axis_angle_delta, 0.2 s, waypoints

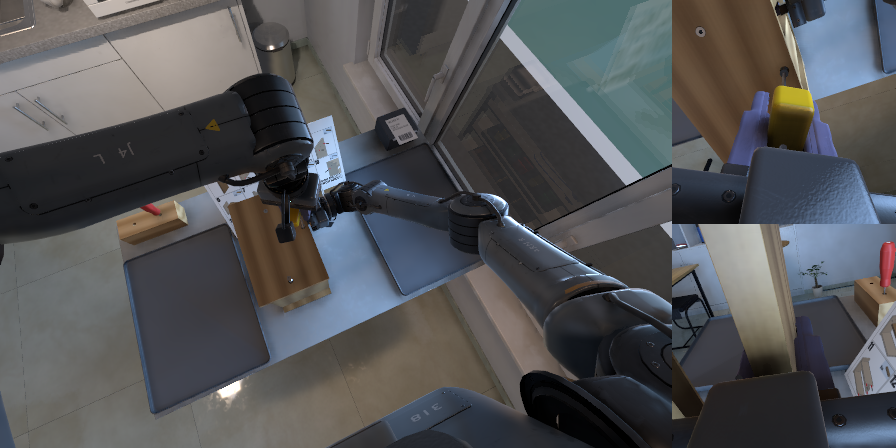R 505 11 220, 2 100 1, 100 -2 0, 20. L 434 -38 427, 0 0 -100, -54 -84 0, 26. Base. Camera 209 -21 962, 30 -13 -94, -40 -92 0

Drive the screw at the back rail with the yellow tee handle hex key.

right position: 0.0 0.0 0.0; rotation: -0.70 0.21 0.69 0.5; gripper: 0.0
left position: 0.0 0.0 -0.3; rotation: -0.99 0.12 -0.09 0.1; gripper: 0.0
base: 0.0 0.0 0.0
